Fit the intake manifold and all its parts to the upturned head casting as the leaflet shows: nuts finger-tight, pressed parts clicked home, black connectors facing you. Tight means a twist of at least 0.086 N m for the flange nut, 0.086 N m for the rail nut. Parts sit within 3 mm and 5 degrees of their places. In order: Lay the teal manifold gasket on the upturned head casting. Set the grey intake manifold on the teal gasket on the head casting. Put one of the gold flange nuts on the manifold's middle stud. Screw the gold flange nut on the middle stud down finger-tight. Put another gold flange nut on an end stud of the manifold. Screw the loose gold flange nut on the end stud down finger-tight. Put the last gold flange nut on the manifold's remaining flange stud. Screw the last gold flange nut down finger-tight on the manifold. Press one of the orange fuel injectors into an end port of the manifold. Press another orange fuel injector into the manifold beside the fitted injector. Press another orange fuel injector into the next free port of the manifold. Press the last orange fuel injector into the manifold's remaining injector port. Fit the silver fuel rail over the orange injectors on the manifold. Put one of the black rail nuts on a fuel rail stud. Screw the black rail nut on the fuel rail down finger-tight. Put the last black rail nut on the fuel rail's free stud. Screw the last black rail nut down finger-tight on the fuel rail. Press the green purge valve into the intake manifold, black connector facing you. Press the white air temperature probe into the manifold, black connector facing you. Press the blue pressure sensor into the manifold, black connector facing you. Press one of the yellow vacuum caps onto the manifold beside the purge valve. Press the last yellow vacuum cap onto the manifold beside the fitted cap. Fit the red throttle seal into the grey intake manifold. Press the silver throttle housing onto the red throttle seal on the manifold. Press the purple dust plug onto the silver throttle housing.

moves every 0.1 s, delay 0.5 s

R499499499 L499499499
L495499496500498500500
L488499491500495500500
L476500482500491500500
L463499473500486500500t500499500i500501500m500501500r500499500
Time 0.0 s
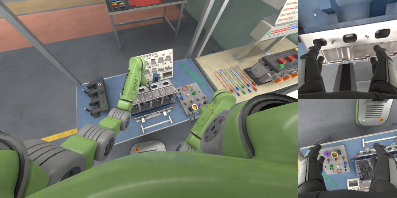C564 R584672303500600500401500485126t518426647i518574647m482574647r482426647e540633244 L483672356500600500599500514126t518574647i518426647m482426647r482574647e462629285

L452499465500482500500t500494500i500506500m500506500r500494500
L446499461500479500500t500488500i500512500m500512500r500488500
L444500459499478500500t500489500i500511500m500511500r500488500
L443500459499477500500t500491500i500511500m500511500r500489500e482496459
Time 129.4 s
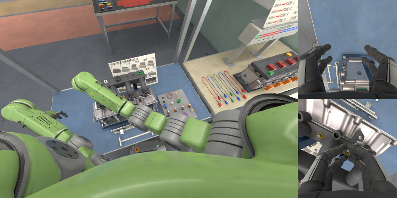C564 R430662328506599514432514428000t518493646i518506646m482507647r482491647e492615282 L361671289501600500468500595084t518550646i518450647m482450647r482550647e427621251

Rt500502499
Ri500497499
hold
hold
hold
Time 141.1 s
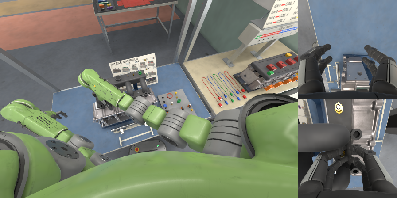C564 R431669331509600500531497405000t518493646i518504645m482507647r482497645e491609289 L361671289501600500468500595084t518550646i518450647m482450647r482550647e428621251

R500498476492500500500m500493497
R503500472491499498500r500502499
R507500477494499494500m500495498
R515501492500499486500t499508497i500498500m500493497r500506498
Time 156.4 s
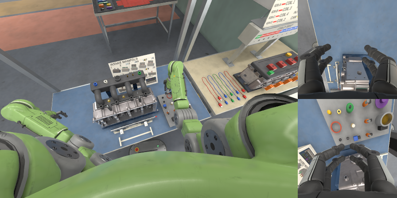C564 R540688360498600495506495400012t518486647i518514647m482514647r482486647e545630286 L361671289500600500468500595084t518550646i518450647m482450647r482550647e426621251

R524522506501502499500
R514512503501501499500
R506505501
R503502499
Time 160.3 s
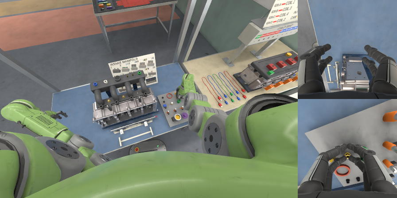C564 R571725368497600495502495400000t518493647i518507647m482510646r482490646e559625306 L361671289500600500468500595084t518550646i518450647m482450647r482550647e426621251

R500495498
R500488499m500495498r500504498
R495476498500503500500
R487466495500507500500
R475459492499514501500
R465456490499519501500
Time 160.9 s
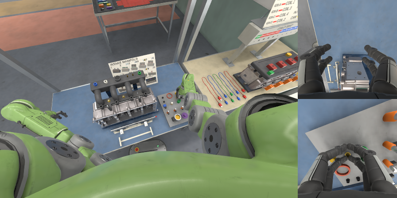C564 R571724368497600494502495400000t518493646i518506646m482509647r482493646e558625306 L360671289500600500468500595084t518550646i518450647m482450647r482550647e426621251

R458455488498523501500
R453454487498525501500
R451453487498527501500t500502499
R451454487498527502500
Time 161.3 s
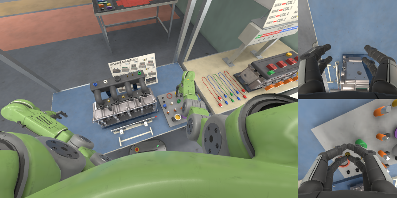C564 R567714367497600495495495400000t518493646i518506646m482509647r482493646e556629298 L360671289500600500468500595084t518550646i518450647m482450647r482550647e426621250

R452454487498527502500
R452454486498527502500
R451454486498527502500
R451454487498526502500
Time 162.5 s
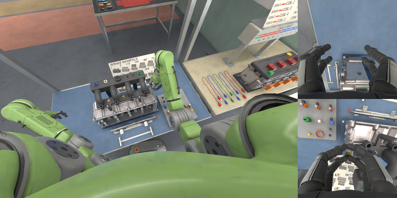C564 R509656352489599501409490460000t518493646i518506646m482509647r482493646e538626283 L361671289500600500468500595084t518550646i518450647m482450647r482550647e426621251

R478527493500513502500
R488518496501507501500
R496509497501503501500i500497498
R500504498t500502499
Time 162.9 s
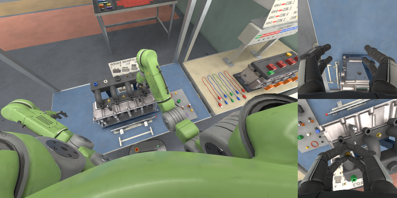C564 R485653346488599506401488503000t518493646i518506646m482509647r482493646e528626284 L361671289500600500468500595084t518550646i518450647m482450647r482550647e426621251

hold
Re503482496
Ri500496499
hold
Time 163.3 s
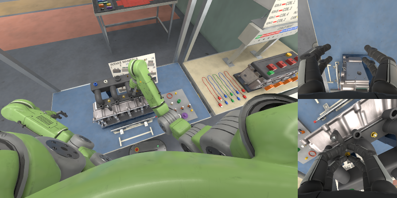C564 R478661344488599508402487517000t518493646i518506646m482509647r482493646e526632282 L361671289500600500468500595084t518550646i518450647m482450647r482550647e427621250

R501499499
hold
hold
R502499498
Re504482495
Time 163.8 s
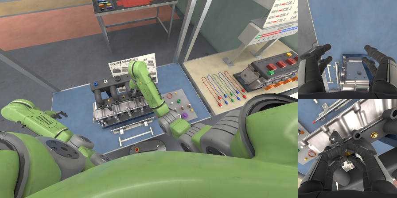C564 R478662344488599508402486517000t518493646i518506646m482509647r482493646e526633282 L361671289500600500468500595084t518550646i518450647m482450647r482550647e426621251

hold
hold
hold
hold
hold
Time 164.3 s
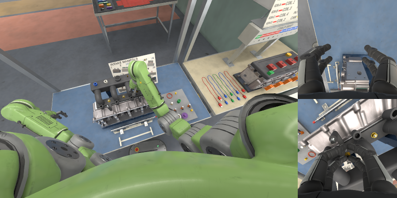C564 R478662343488599508402486517000t518493646i518506646m482509647r482493646e526633282 L361671289500600500468500595084t518550646i518450647m482450647r482550647e426621251

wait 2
R501500500
R502501500
R502504500499501501500
R502506500
R501508500
R501508500
R501507499
R502505499
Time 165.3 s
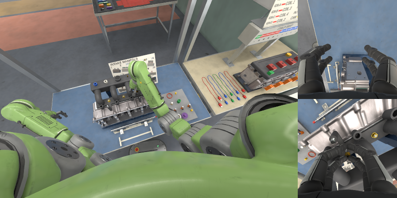C564 R478662344488599508402486517000t518493646i518506646m482509647r482493646e526633282 L361671289501600500468500595084t518550646i518450647m482450647r482550647e426621251

hold
hold
hold
Rt500501499i500497498
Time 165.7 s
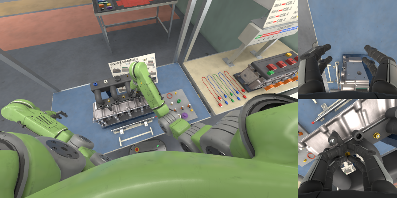C564 R478665344487599507403486518000t518493646i518506646m482509647r482493646e527634281 L361671289500600500468500595084t518550646i518450647m482450647r482550647e426621251

Rt500499500i500500499m500498499r500501500
Rt500497500i500504500m500500499r500498500
Rt500498501i500504501m500501500
Rr500498500
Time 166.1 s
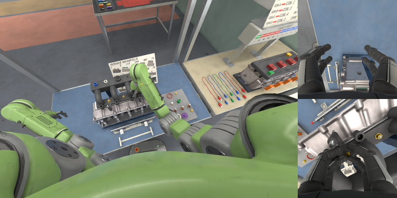C564 R478667344487599507403486518000t518493646i518506646m482509647r482493646e527635281 L361671289501600500468500595084t518550646i518450647m482450647r482550647e426621251

hold
hold
R501494499
R501488499
R501479499
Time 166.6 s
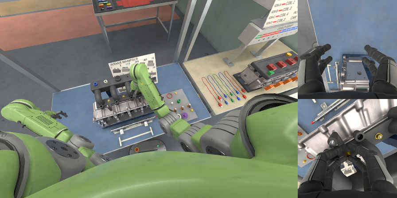C564 R478667344487599507403486518002t518490646i518509646m482509646r482491646e527635281 L361671289501600500468500595084t518550646i518450647m482450647r482550647e426621251

R501473500500502500500t500503500i500497500m500497500r500502500
R500471502500507499500t500506500i500495500m500495500r500504500
R500475503499514499500i500495500m500495500r500504500
R500483504498522498500t500501500i500499500m500499500r500501500
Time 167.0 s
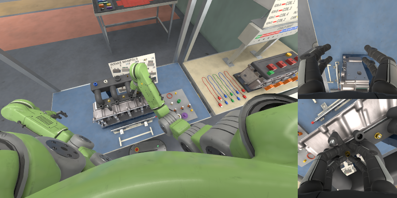C564 R478664344487599507403486518004t518490647i518510647m482509647r482490646e527634281 L361671289501600500468500595084t518550646i518450647m482450647r482550647e426621251

R499490506497529498500t500505497i500493497m500493497r500506497
R499495507497533498500
R499497508497535498500t500505498i500493497r500506498
R500501508497535499500
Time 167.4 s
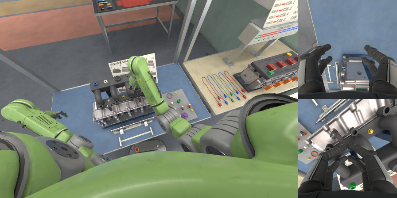C564 R478654345488599508405487528000t518494647i518507647m482507647r482492647e524629284 L361671289500600500468500595084t518550646i518450647m482450647r482550647e426621251

R500505508497534499500
R501516506497529499500
R501525504498523500500
R501532502500515501500
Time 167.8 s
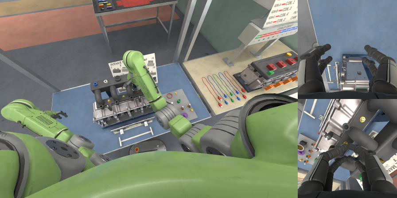C564 R478651348495600508423491563000t518495646i518507647m482506647r482493646e522624287 L361671289500600500468500595084t518550646i518450647m482450647r482550647e426621251

R501533501500508501500i500494498m500495498r500505498
R501526500t500504498
R500516499501501501500
R496507500501500505500t500503498
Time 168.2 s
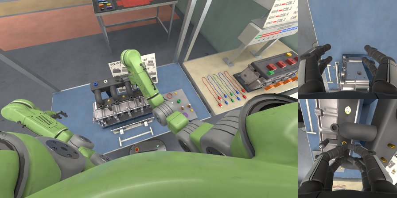C564 R477656351499600504458496591000t518495647i518507647m482506647r482493647e519623290 L361671289500600500468500595084t518550646i518450647m482450647r482550647e426621251

R492501499499500509500
R495499491496500506500i500495497
R499500481492499501500r500503498
R502501474490499498500
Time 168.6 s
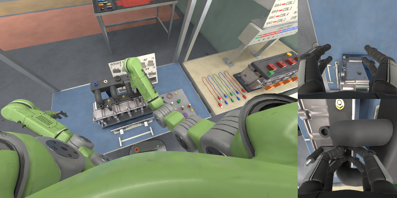C564 R477668352499600503468497595000t518495647i518507647m482506647r482493647e520629290 L361671289500600500468500595084t518550646i518450647m482450647r482550647e427621250

R504501474491500497500i500495498m500491496r500496502
R510500483497500490500r500492504
R515500497504499484500m500488495r500495503
R512499511508499488500t500503498
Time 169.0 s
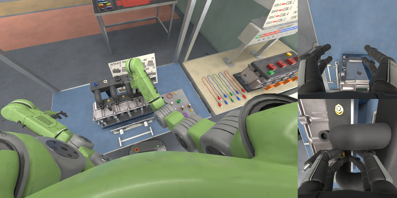C564 R475669350492600501469497595000t518494646i518507647m482510648r482499644e521631289 L360671289500600500468500595084t518550646i518450647m482450647r482550647e426621250

R504500520508500497500
R500500525509500502500t500503499i500497499
R498500524508500504500t500504498i500499499
R492500511503500511500t500507497i500497498m500493497r500506497
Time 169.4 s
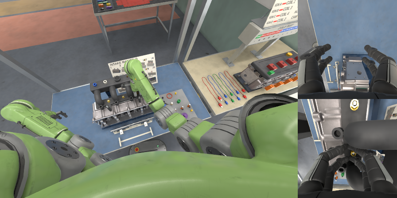C564 R479669344503600494469507595000t518494646i518507646m482509647r482496645e521630287 L360671288500600500468500595084t518550646i518450647m482450647r482550647e426621250

R487499497497500516500t499511495i500492496m500488495r500511495
R490499483493499512500t500511496i500489495m500486494r500513494
R497498477491499503500
R502500474490499499500i500488495
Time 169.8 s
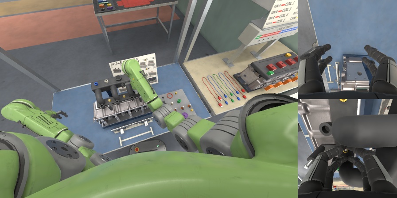C564 R480669352507600505468497595000t519490648i518503645m482506646r482493646e520630290 L361671290501600500468500595084t518550646i518450647m482450647r482550647e427621252

R504501474491500496500m500482492r500506498
R510501484497500490500t500507497i500492497m500485494r500499502
R514501497503499485500t500504498i500497499m500489495r500493503
R511499513507499489500t500503498m500492496
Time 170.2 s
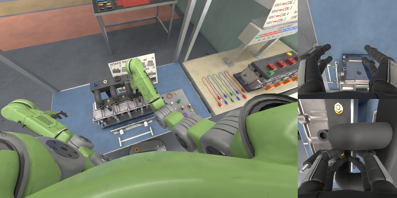C564 R475669350492600501468496595000t519494647i518505645m482508647r482498644e521631288 L361671289500600500468500595084t518550646i518450647m482450647r482550647e426621250

R504499520508500497500
R500500524510500501500i500499499m500494497
R499501524509500504500m500495498r500502499
R492501511502500511500t499507497i500496499m500493497r500505498
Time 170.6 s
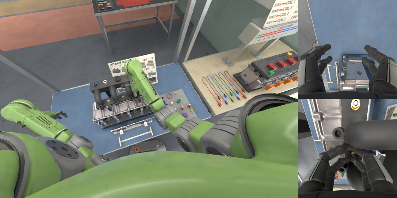C564 R479669344502600494468506595000t519494647i518505646m482509648r482500643e521630287 L360671289500600500468500595084t518550646i518450647m482450647r482550647e426621250

R487500497496500516500t498511495i500491496m500488494r500511495
R490499484492500512500t499511496i500488495m500487494r500513495
R497498477491500503500t500511496m500487494
R502499474491499499500
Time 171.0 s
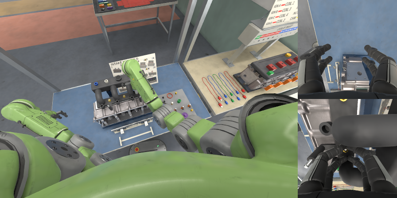C564 R480669352507600506468497595000t520490647i518504645m482506646r482493646e520630290 L361671290501600500468500595084t518550646i518450647m482450647r482550647e427621252

R504501474491499497500t500510495i500487494m500482492
R510501485497500490500t500507496i500491496m500484493r500499501
R514501497503500484500t500503498i500496499m500488496r500494503
R511499512508499488500m500492496r500496501
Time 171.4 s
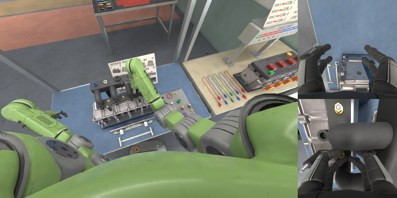C564 R475669350492600500469497595000t518494647i518505646m482508647r482498644e521631289 L361671289500600500468500595084t518550646i518450647m482450647r482550647e426621250

R504499520509500497500i500497498
R500500525509500502500t500504498i500499499m500494497
R499501524508500504500
R492501511502500510500t500507497i500496499m500493497r500506498
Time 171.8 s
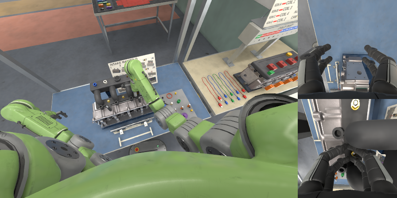C564 R479669344502600494469506595000t519494647i518506646m482509648r482499643e521630287 L360671289500600500468500595084t518550646i518450647m482450647r482550647e426621250

R487500497496500516500t498509496i500493497m500490496r500509497
R489499484493500512500t499509496i500490496m500489495r500510496
R497499477492500504500t500510496i500489495m500488494r500511495
R502499474491499499500t500511495i500488494m500485493r500510495
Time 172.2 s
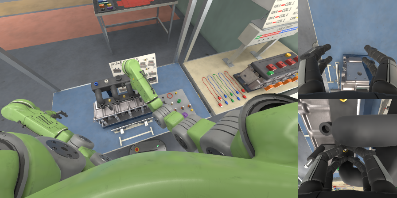C564 R480669353507600505468497595000t520490647i518504645m482506646r482493645e520630290 L361671290501600500468500595084t518550646i518450647m482450647r482550647e427621252

R503500473490499498500r500506498
R500500479t500507497i500492497m500485494r500499502
R496502486495500500500t500504498i500497499m500487495r500494503
Rt500503499
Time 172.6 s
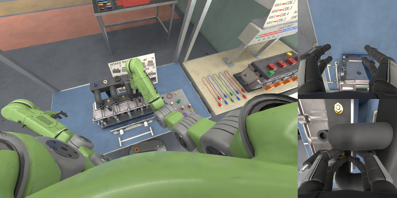C564 R475669349492600499469498595000t518494646i518505646m482509648r482500642e521631288 L360671289500600500468500595084t518550646i518450647m482450647r482550647e426621250

Rt500503498m500494497e501486498
Ri500497499r500502499
hold
R498500498500499499500
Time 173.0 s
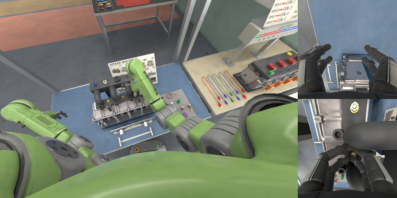C564 R477669343495599491468506595000t519494647i518505646m482509648r482499644e521631287 L360671288500600500468500595084t518550646i518450647m482450647r482550647e425621250

R506500502504499491500r500503499
R514500508507498484500t500504498i500499499
R512500515509499488500e494492501
R505499519509499497500e498497502
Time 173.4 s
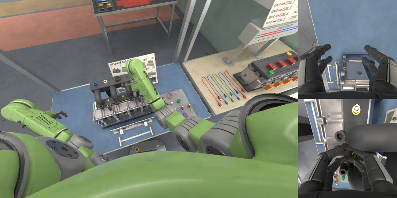C564 R476669343494599490469508595000t519492647i518504645m482506646r482494645e521631288 L360671289500600500468500595084t518550646i518450647m482450647r482550647e425621251

R501499522510500501500e499500502
R500501522509500504500t500504498i500501501e500503502
R492501511503500511500t499507497i500497499m500494497r500506497e503504501
R486500499496500516500t499510496i500491496m500490495r500513494
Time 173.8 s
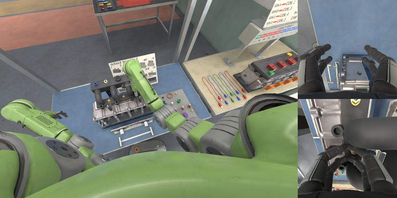C564 R481670346508600496469506595000t519493646i518506646m482506646r482493645e521630288 L361671289501600500468500595084t518550646i518450647m482450647r482550647e427621251

R489499485492500512500t500511496i500488495m500488495r500514494
R497499478491499504500t500510496m500488495
R502500473491499499500t500510496
R504500474491500496500m500483492r500506498
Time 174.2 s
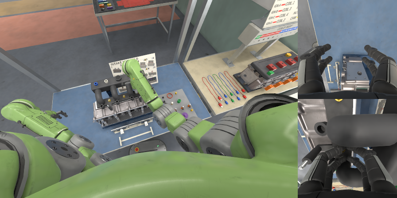C564 R479669354504600508468494595000t519492646i518505645m482505646r482492646e520628290 L361671290501600500468500595084t518550646i518450647m482450647r482550647e427621252

R510500484497500489500t500507497i500492497m500485494r500500501
R514501497503499484500t500503499i500496499m500489496r500494503e494488498
R511499512508499489500i500496499e495492502
R504499520509500497500t500503498i500496498r500498500e498499504
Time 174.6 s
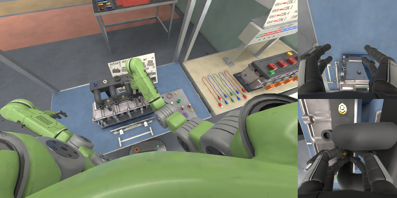C564 R475669348493600497468500595000t519494646i518506646m482511648r482502642e521629288 L360670288500600500468500595084t518550646i518450647m482450647r482550647e426621249

R500501524509500502500i500498499m500494497
R499501524508500504500r500502499
R492501511503500511500t500507497i500496498m500493497r500506498
R486500497496500516500t499510496i500490496m500489495r500511496
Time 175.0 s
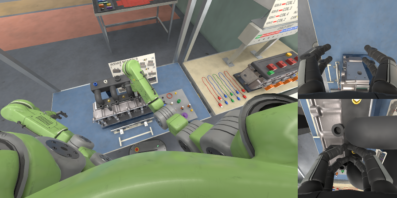C564 R481670347509600498468504595000t519493647i518505646m482508648r482496645e521627288 L361672289500600500467500595084t518550646i518450647m482450647r482550647e427622251

R489499484492500512500t499511496i500488495m500487494r500513495
R497498478492500504500
R503500474491499499500i500487494m500486493
R505500473491499496500m500482492
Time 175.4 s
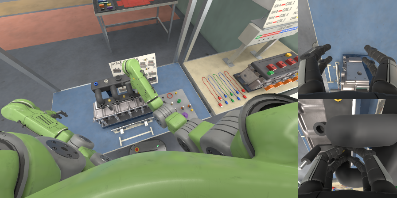C564 R479669354505600507468494595000t519493646i518505646m482506646r482493645e520627290 L361671290501600500468500595084t518550646i518450647m482450647r482550647e427621251

R510499483496500489500t500507497i500491496m500484493r500498501
R514501497503500484500t500503498i500496498m500488495r500493503e493488499 Le499501501
R511499513508499489500m500492496
R504499520509499497500t500503498i500496498m500493497r500498501
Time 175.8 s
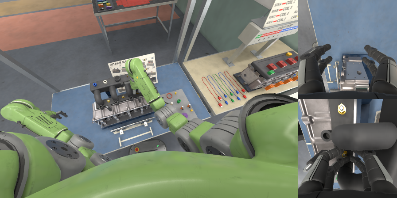C564 R475669348493600498469500595000t518495647i518506646m482511649r482503642e521629288 L360671288500600500468500595084t518550646i518450647m482450647r482550647e426621250

R500501524509500502500i500498499
R499502524508500504500t500505498
R492502511503500511500t500507497i500496499m500493497r500505498
R486500497496500516500t499510495i500490495m500488494r500511495
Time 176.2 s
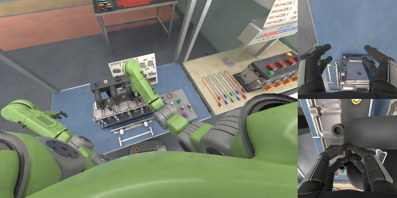C564 R481670346509600497469506595000t518494647i518506646m482508648r482497644e521627288 L361671289500600500467500595084t518550646i518450647m482450647r482550647e426622251

R490499484492500512500t500511495i500487494m500487493r500513494
R497498477491500504500m500487494
R502499474491499499500r500511496
R504499474491499496500t500510496m500482492r500506498
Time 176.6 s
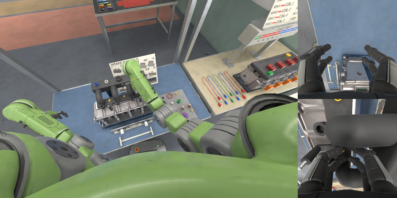C564 R479671354505600507468494595000t519493647i518506646m482506647r482493646e521628289 L361672290501600500468500595084t518550646i518450647m482450647r482550647e427623251

R510500484497500489500t500507497i500492497m500485494r500500501
R514501497503500484500t500503499i500496499m500488496r500494503
R511499512508499489500
R504499520509499497500t500503498i500496498m500493496r500498500
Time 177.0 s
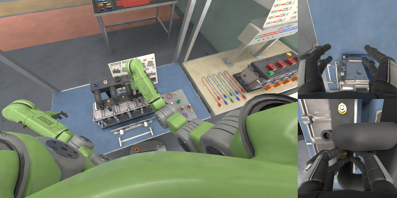C564 R475671348493600497469500595000t518494646i518505646m482511648r482502641e521629287 L360672288500600500468500595084t518550646i518450647m482450647r482550647e426622250

R500500524509500502500i500498499m500494497r500501499
R499501524508500504500
R492502511502500511500t500507497i500496498m500493497r500506498
R486501496496500516500t499509496i500490495m500489494r500512495
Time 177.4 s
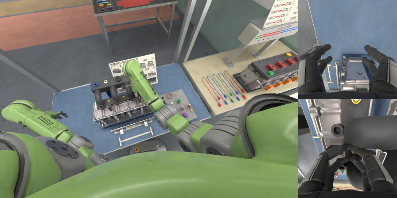C564 R481671346509600497469506595000t519494647i518506646m482508648r482497645e521627287 L361672289500600500467500595084t518550646i518450647m482450647r482550647e427623251

R489499484493500512500t500511495i500488494m500487493r500513494
R497498477492499504500i500488495m500487494
R503500474490499499500t500510496r500511496
R504500474491500496500i500487494m500483492r500506498
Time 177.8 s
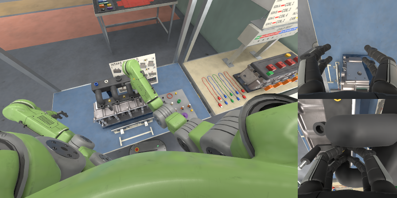C564 R479671354505600507468495595000t519493646i518506646m482506646r482493646e521628289 L361672290501600500468500595084t518550646i518450647m482450647r482550647e427623251

R510500484497500490500t500510496m500480491
R514501496503499485500i500486494r500503499
R511499512508499489500
R504499521509500497500
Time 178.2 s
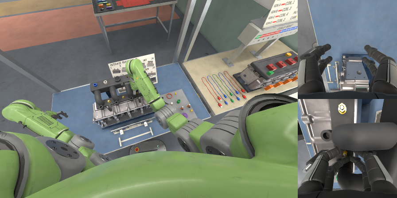C564 R475671348493600498468500595000t519495646i518506646m482511648r482502641e521629287 L360672288500600500468500595084t518550646i518450647m482450647r482550647e426622250

R500500524509500501500t500511495
R499501524508500504500
R492501511502500511500
R486501497496500516500
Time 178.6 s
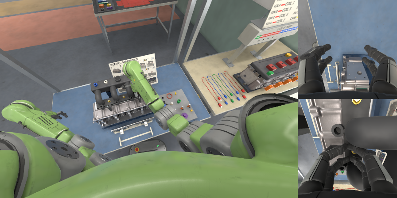C564 R481671345508600497468505595000t519495647i518506646m482509648r482500643e521628287 L361672289501600500467500595084t518550646i518450647m482450647r482550647e427623251

R489499484493500512500
R497498477491500504500
R503498474491499499500t500509496i500489495m500484493r500505498
R503500474490499497500t500510495i500487494m500481492r500504499
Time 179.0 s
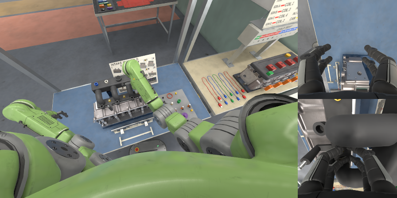C564 R479671354504600507468494595000t519494647i518504646m482509648r482500643e521628289 L361672290501600500468500595084t518550646i518450647m482450647r482550647e427623251

R502503481i500487494m500480491
R500504485
Rm500474489r500502499
Rm500473489
